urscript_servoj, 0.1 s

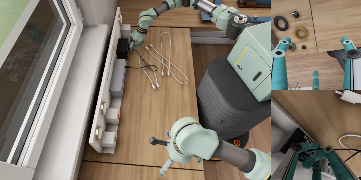R joints 77 79 -91 90 -111 60 81, 515 -529 757, 43 6 -90, -10 99 2, 4, tips 0 -2 138, -18 -10 95, -3 7 146. L joints 115 35 -102 77 -112 120 -90, 562 241 991, 0 0 -100, 0 -100 0, 142, tips 0 82 147, 71 -41 147, -71 -41 147. Torso joints 235. Base. Camera 716 337 1690, -11 -50 -86, -96 29 -4
servoj([1.3511, 1.3706, -1.5837, 1.5773, -1.9428, 1.0483, 1.4199]) # right
rq_move(248) # right
set_thumb([0.000, -0.002, 0.138]) # right
set_index([-0.018, -0.010, 0.095]) # right
set_middle([-0.003, 0.007, 0.146]) # right
servoj([2.0005, 0.6077, -1.7804, 1.3380, -1.9507, 2.0870, -1.5669]) # left
rq_move(0) # left
set_thumb([0.000, 0.082, 0.147]) # left
set_index([0.071, -0.041, 0.147]) # left
set_middle([-0.071, -0.041, 0.147]) # left
set_torso([0.235])
set_base([0.000, 0.000, 0.0000])

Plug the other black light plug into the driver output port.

servoj([1.3456, 1.3841, -1.5843, 1.6013, -1.9502, 1.0421, 1.4357]) # right
rq_move(252) # right
set_thumb([0.000, 0.004, 0.134]) # right
set_middle([-0.002, 0.000, 0.145]) # right
servoj([2.0014, 0.6098, -1.7796, 1.3410, -1.9507, 2.0870, -1.5656]) # left
